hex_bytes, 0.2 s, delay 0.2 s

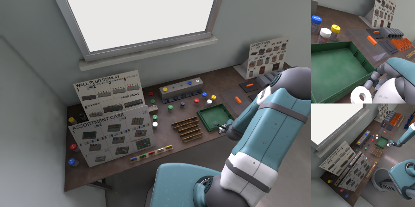R 426 820 381, -11 99 12, 73 -1 68, 19, tips 17 23 107, 17 69 108, 6 44 67. Base. Camera 910, 0 82 58, 100 0 0

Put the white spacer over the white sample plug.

800800800800800800D4F800800800800800800800800800A9C800801
